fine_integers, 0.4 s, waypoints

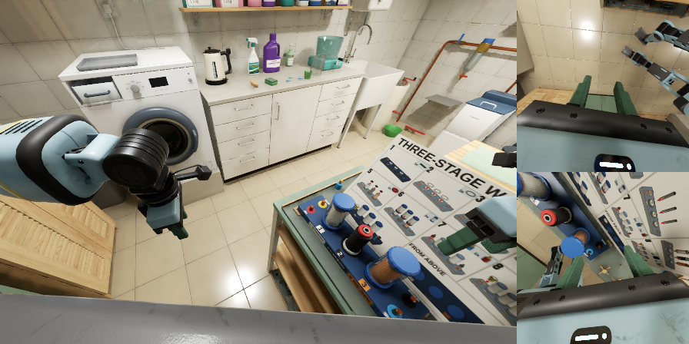R 292 -365 1086, 0 0 -100, 9 -100 0, 73. L 343 197 1015, 0 0 -100, -93 -37 0, 42. Base. Head 3 45. Camera 150 4 1395, 71 4 -71, 5 -100 0
29182,-36521,108619,31352,1422,74,7340,34302,19726,101463,25972,-17672,37,4183,0,0,0,524,7844

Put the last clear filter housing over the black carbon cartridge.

22099,-43809,110024,31024,4961,55,7340,34279,19754,101526,25957,-17637,-37,4183,9,9,-2,520,7842
